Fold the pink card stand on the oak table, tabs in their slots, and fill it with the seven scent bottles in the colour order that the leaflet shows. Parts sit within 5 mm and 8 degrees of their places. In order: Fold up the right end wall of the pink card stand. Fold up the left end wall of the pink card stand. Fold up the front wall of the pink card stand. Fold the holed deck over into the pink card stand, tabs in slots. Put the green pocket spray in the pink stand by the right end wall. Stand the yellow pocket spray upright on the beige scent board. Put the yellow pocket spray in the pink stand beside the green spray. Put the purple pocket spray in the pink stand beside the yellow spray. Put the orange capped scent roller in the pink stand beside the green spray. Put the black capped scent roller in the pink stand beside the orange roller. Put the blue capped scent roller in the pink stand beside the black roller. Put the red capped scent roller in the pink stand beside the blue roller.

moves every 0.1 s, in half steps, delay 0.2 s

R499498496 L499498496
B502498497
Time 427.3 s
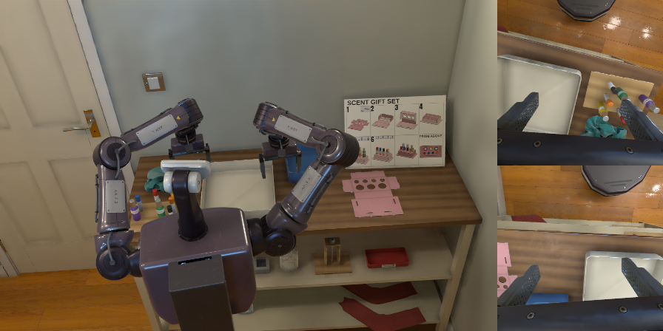C540 R505790578500600500401500485110e543715511 L427788591500600500401500485110e384720529

L497500497 B506493490
R500500500 B512485480
B518477470
B523470461
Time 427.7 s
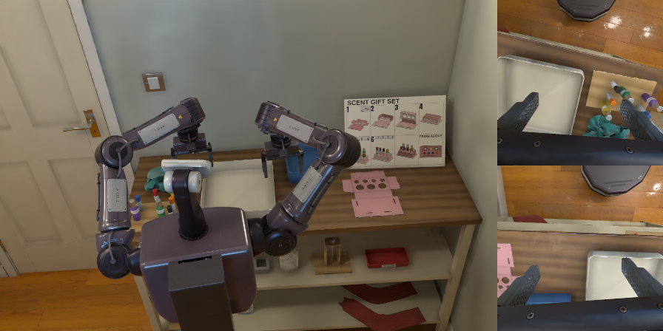C540 R508789578500600500401500487110e544715511 L430788593500600500401500487110e386720531

B528464452
B532459445
B534454439
B536450435
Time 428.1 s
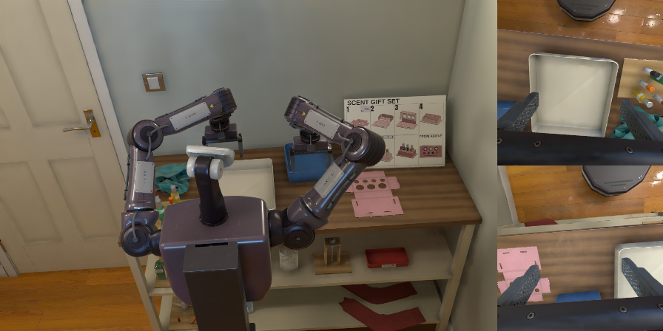C540 R536790582500600500400500500110e560715511 L460789607500600500400500500110e406721548

B539447431
B540446429
B540446428
B539447430
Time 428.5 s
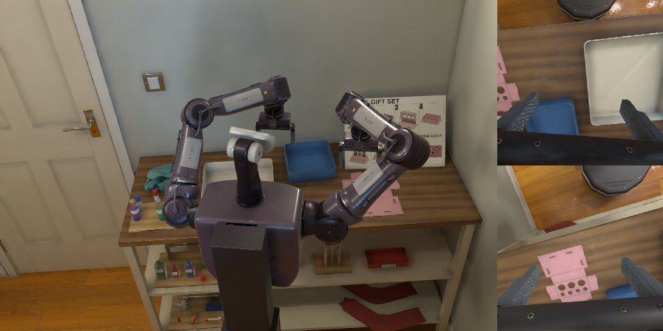C540 R578790580500600500402500521110e587715505 L510789620500600500402500521110e443720573

B538448432
B535451436
B533456441
B530461448
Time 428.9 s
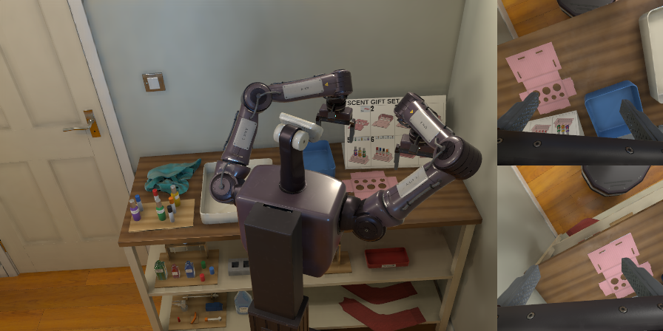C540 R622790568500600500409500541110e614715493 L563789622499600500409500541110e488720590

B526466455
B521473464
B516481473
B510488483
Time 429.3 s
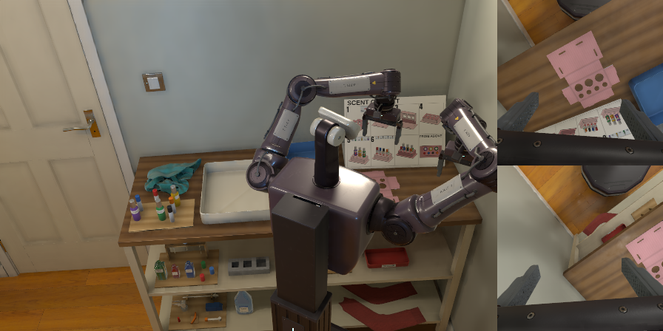C540 R650790554499600500416500555110e633715480 L601789616499600500416499555110e523720597

B504495493
hold
hold
hold
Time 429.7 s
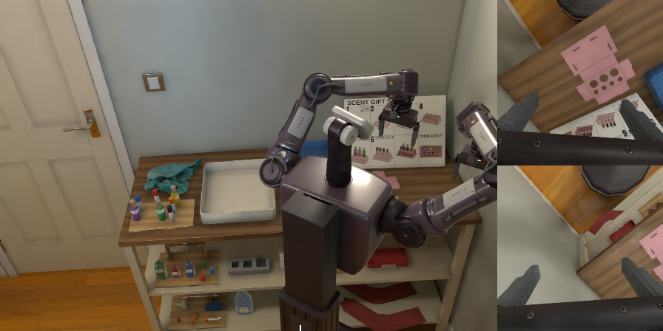C540 R658790549500600500419500558110e639715475 L611788613499600500419500558110e536720598

hold
hold
hold
hold
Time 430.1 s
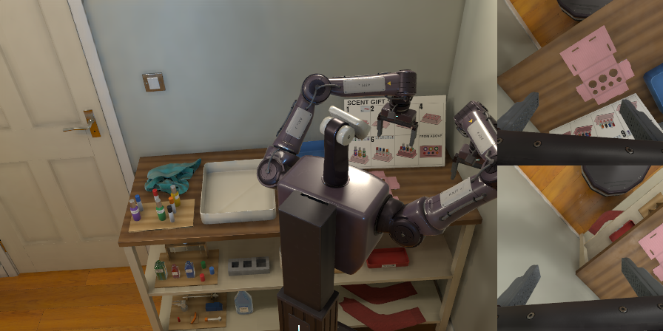C540 R657790550500600500419500558110e638715476 L611789614500600500419500558110e536720598

hold
R505510485511508500500e505516468 L497506503500512500496e506498493
R517524470522514501500e510536428 L500512506500526500490e504494488
R525538459530520502500e510560400 L505518507500538500500e503492484
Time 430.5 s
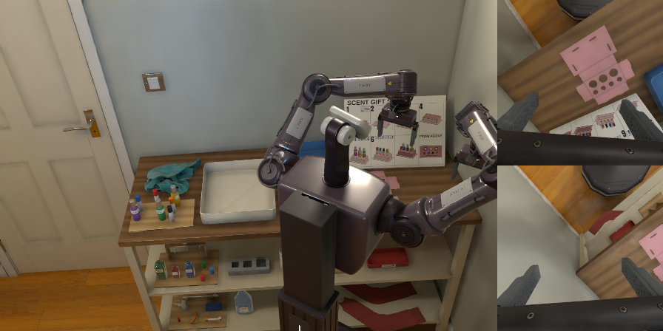C540 R657790549500600501419499559110e639715476 L611789614500600500419500559110e536720598

R525548459537524503500e518596387 L504522511500546500483e504494488
R515552477536522506500 L502520512500544500500
R505552496528516507500e524604438 L500516513499538498500
R500552506523512504500e505576456 L499516515499534498500
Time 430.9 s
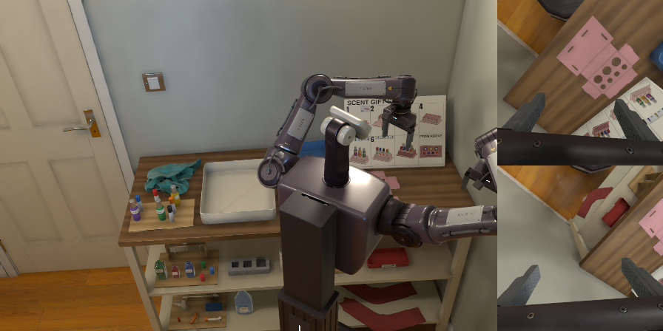C540 R663799541499597526430481568110e641729454 L612793616499600500441500580093e537718595

R489558521523510504481 L498520518500538500494
R475568543526506507500 L501524515500546500500
R464570560524502508460 L505526513501552497493
R458564571520498508460 L506528515501556497500
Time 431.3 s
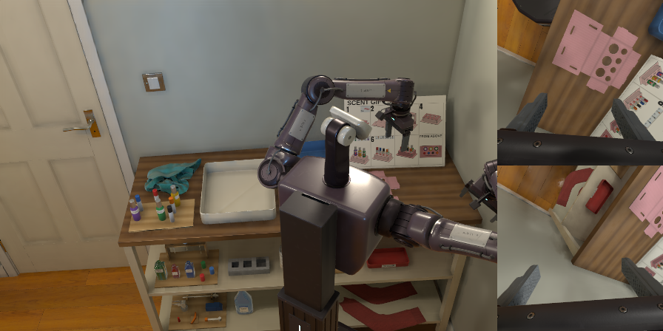C540 R663810544498591542436467570110e644748442 L613797619499600500463500593087e537719595

R454556579517494505460 L505528519500556500493
R454550583513492501466 L504526518500554500500e520520508
R452544584511492500470 L506528517500556500496e520528518
R451536582511490500500 L505530519499556498500e520534520
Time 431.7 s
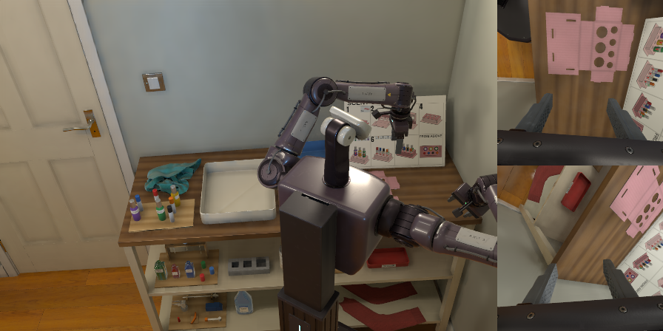C540 R654826562492582556437452561054e651761447 L615804623500600500509500600073e539721596

R448532579510488498500 L502536518499556498500e520538518
R444528580507488495500e515598586 L502540516500556500500e521536516
R441522583506486493500 L502544518500556500500e523538515
R441522583507484491500 L503548520500554500500e523544517
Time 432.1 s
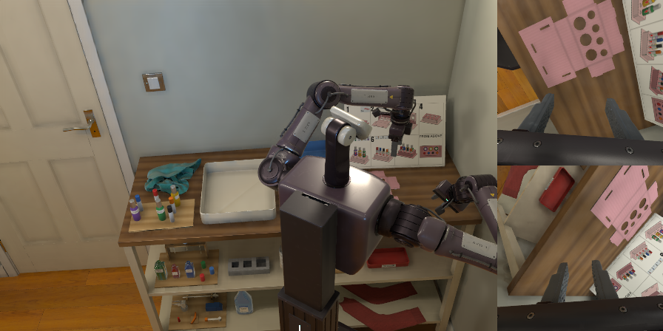C540 R643835580487578562433447552031e659787462 L616812627500600499550501587069e542727600

R440522580507484489500 L505550519500554500503e526550514
R435518579506482487500 L508548521500556500500e529550509
R432518576506480483500 L508548521502556499500e529550504
R428520571506478481500 L508550521502556499500e530554502
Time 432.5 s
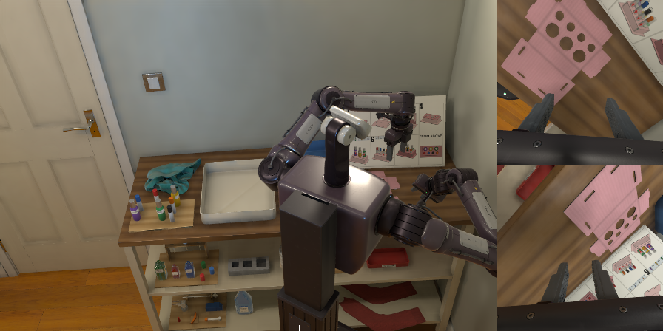C540 R630840599484576563423450541031e659803482 L618822632499600499581501559069e546736604

R427522567506478476500 L508558521500556500495e532560501
R425522568507476468500 L508564521500556500500e533564498
R425522564509474460500 L502576516500546500500e528570500
R432522553509472456500 L497588510500528500500e520578503
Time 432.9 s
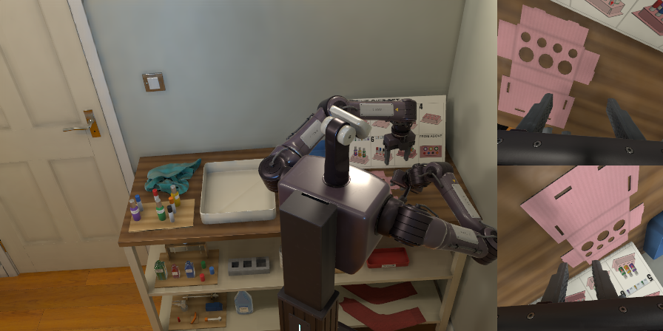C540 R615845615486576564410463524031e655810502 L621835637498600499598502519072e552747605

R443526547508474459500 L495582504500512500500
R454536549508480463500 L496564500
R468540546506488475500 L497538497
R485538535503494490500
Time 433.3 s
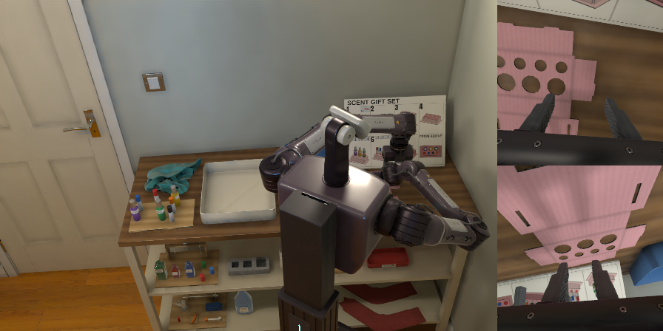C540 R601851627496574567400492503031e649813518 L621853639498600499600503501067e556761606

R496526523
hold
hold
hold
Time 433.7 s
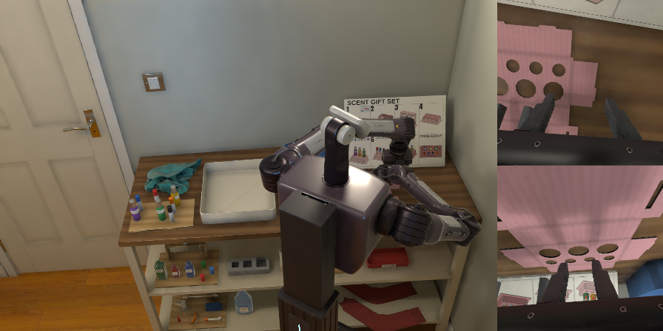C540 R598858634499573568400500499031e645814524 L621856639498600499600502501067e557764606

R499500498 L495500498
R499502498 L495504498
R499516496 L493520492
R498530494 L491538488e503534503
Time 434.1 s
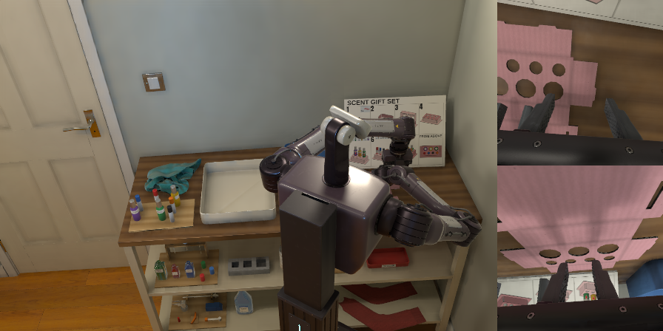C540 R598858634499573568400500499031e645814524 L621856639498600499600502501067e557764606

R500532496e500500496 L490542491e503538501
R501526497e501494497 L492534496e505532496
R500518496 L493520498501500502500e514526486
R497518492499500498500 L490514497501500504500e515524482
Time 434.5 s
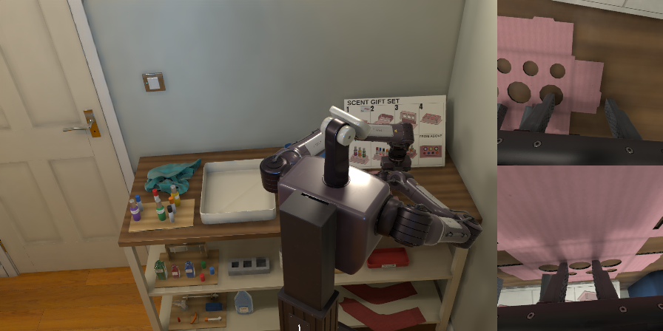C540 R598864634499573568400500499031e645815523 L620864638498600499600502501067e556769607

R497520492 L484506497e498508501
L474504499e482496520
L474504499e485496516
L478502498e492500507
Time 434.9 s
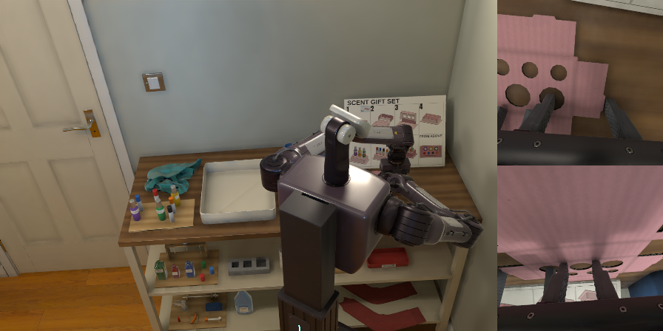C540 R598864634500571570400500500031e645813522 L619866638497600500600503501068e557771606

L480494499
L484488497
L487480499
L491478499
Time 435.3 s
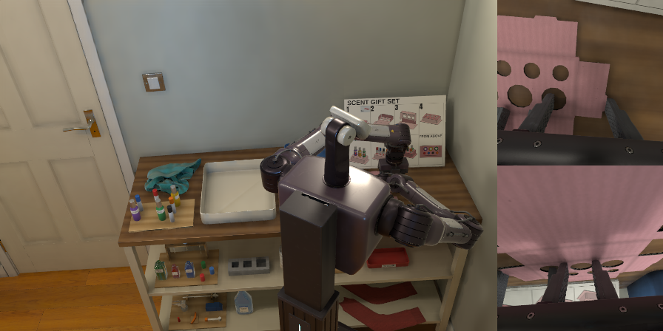C540 R598864633499572570400500499031e645814522 L618865638498600500600502501069e553769610

L500488500
L511504500
L510516498
L502518499499502498500
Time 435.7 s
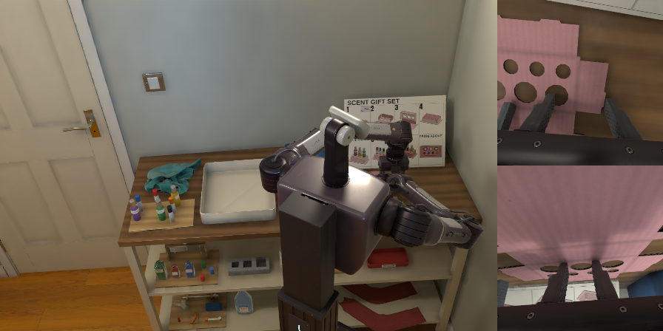C540 R598864633499572570400500499031e645814522 L617862638497600500600503501067e554768608

L487512500
L478502499
L480490499
L481484501
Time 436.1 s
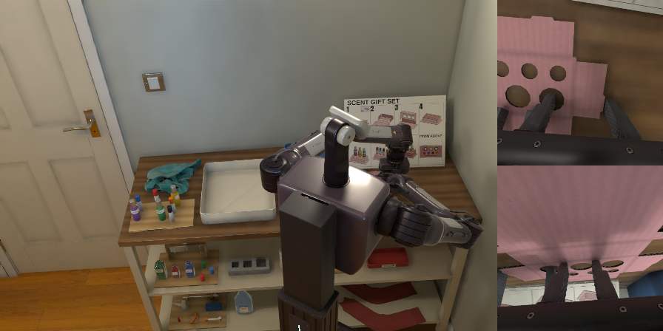C540 R598864633499572570400500499031e645814522 L618866638497600500600503500068e556771607

L475480503
L467480508
L455484510
L447490511
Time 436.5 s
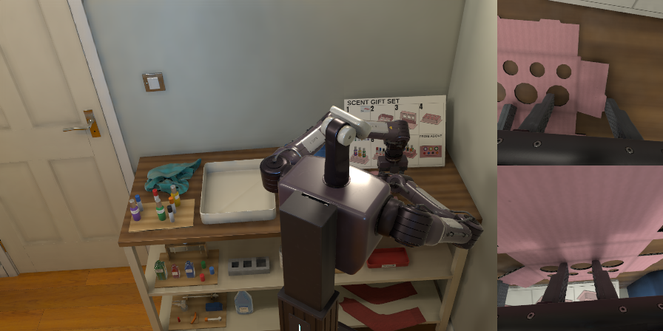C540 R598864633499572570400499499031e645814522 L617862638499600500600501500069e551767611

L446500509
L456508508
L464516507500500500500
L470522507
